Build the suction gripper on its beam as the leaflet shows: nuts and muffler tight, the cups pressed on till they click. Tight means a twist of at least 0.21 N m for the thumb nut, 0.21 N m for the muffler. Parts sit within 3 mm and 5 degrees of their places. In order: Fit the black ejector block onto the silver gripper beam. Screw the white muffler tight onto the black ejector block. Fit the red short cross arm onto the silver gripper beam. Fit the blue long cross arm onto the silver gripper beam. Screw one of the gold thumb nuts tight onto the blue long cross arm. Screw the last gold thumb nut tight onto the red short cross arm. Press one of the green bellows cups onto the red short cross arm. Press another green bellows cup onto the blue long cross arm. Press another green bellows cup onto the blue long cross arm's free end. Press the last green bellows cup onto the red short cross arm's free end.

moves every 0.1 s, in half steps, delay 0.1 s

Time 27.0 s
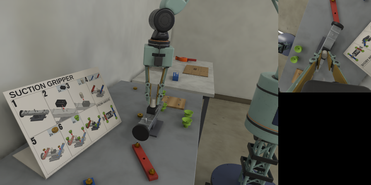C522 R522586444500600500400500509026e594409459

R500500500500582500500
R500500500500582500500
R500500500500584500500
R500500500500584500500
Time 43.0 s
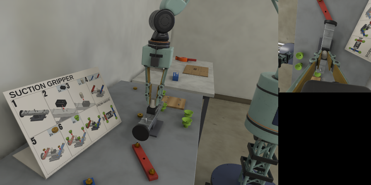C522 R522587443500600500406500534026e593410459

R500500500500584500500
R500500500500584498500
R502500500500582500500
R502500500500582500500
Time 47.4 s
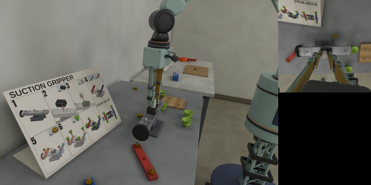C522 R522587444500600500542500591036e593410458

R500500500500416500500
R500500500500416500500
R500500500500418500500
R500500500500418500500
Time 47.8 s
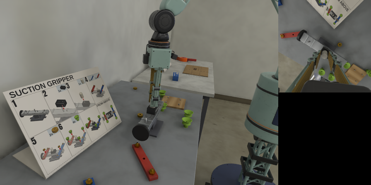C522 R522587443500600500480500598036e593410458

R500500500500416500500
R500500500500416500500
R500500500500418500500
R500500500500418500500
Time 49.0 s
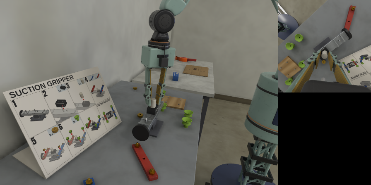C522 R522587443500600500413500452036e593410458

R500500500500418500500
R500500500500418500500
R500500500500416500500
R500500500500418500480
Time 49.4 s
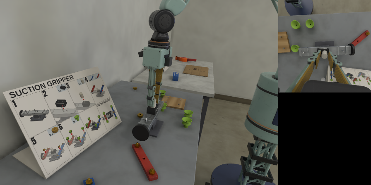C522 R522587443500600500457500410036e593410458

R500500500500460500500
R500500500500528500500
R500500500500572500500
R500500500500584500500
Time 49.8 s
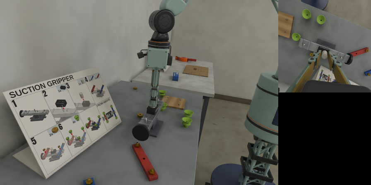C522 R522587443500600500481500402028e593410458

R500500500500584500500
R500500500500584500500
R500500500500582500500
R500500500500582500500
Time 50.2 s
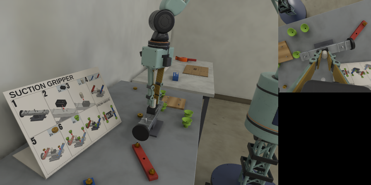C522 R522588444500600500427500432026e593410458

R500500500500584500500
R500500500500584500500
R500500500500582500500
R500500500500582500500
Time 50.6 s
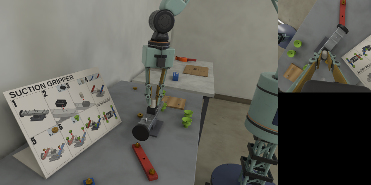C522 R522588444500600500401500488026e593410458

R500500500500584500500
R500500500500584500500
R500500500500582500500
R500500500500582500500
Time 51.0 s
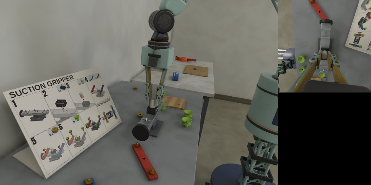C522 R522588444500600500413500548026e593410458

R500500500500584500500
R500500500500584500500
R500500500500584500500
R500500500500582500500
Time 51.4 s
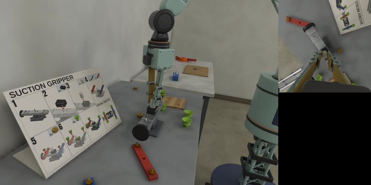C522 R522588444500600500458500591026e593410459

R500500500500582500500
R500500500500584500500
R500500500500584500500
R500500500500582500500
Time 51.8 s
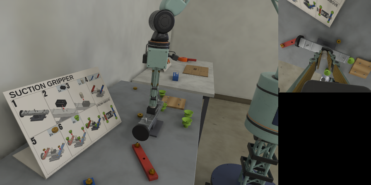C522 R522588444500600500519500598026e593410459

R500500500500582500500
R500500500500584500500
R500500500500584500500
R500502500500582500500
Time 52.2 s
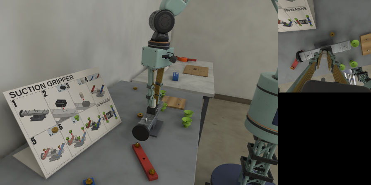C522 R522588444500600500573500569026e593410459

R500502500500582500500
R500502500500584500500
R500502500500584500500
R500502500500584500500
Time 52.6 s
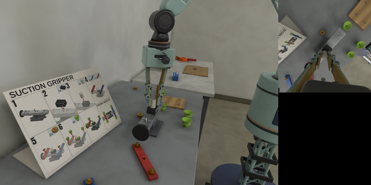C522 R522588444500600500599500513026e593410458

R500502500500584500500
R500502500500582500500
R500502500500582500500
R500502500500584500500
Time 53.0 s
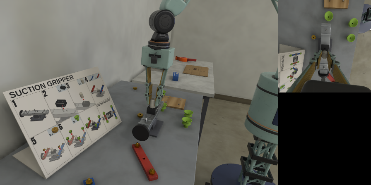C522 R522588444500600500588500452026e593410458

R500502500500584500500
R500502500500572500500
R500502500500542500500
hold
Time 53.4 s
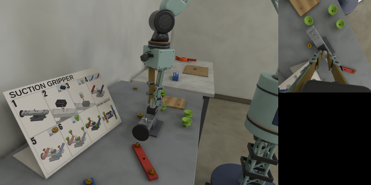C522 R522588444500600500546500411026e593410458

hold
R500502500500466500510
R500502500500432500500
R500502500500418500500
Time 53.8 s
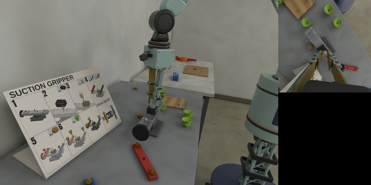C522 R522588444500600500548500412026e593410458

R500500500500418500500
R500498500500418500500
R500500500500418500500
R500502500500420500500
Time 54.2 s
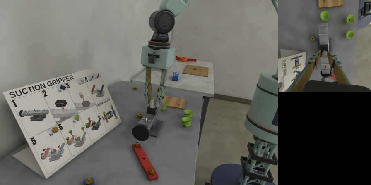C522 R522588444500600500590500456036e593410458

R500500500500420500500
R500498500500420500500
R500500500500422500500
R500500500500422498500
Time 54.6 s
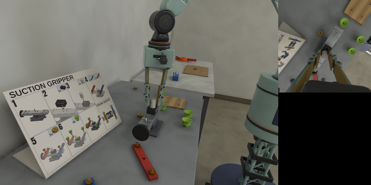C522 R522588444500600500599500515036e593410458

R500500500500420498500
R500500500500420500500
R500500500500420500500
R500500500500420500500
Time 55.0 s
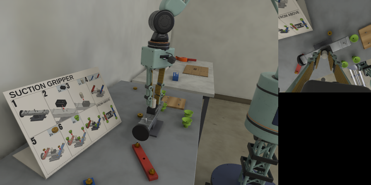C522 R522588444500600500573500568036e593410458

R498500500500420500500
R500500500500422500500
R500500500500422500500
R500500500500420500500
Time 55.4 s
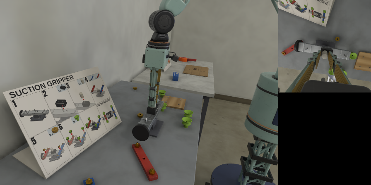C522 R522588444500600500522500598036e593410458

R500500500500420500500
R500500500500420500500
R500500500500420500500
R500500500500422500500
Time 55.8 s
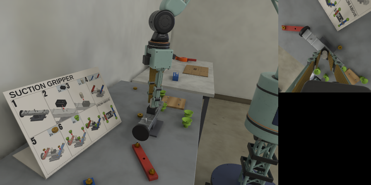C522 R522588443500600500463500593036e593410458

R500500500500422500500
R500500500500420500500
R500500500500420500500
R500500500500420500500
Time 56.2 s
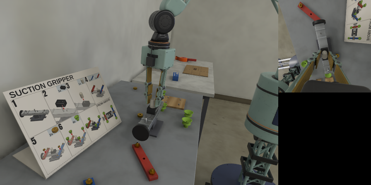C522 R522588443500600500417500556036e593410458

R500500500500420500500
R500500500500420500500
R500500500500420500500
R500500500500422500500
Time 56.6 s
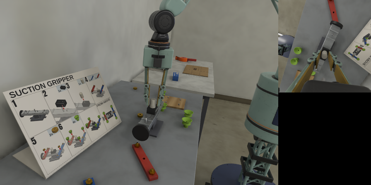C522 R522588443500600500400500498036e593410458

R500500500500426500480
R500500500500474500500
R500500500500538500500
R500500500500574500500
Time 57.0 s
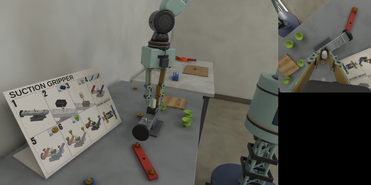C522 R522588443500600500410500456032e593410458

R500500500500582500500
R500500500500582500500
R500500500500580500500
R500500500500580500500
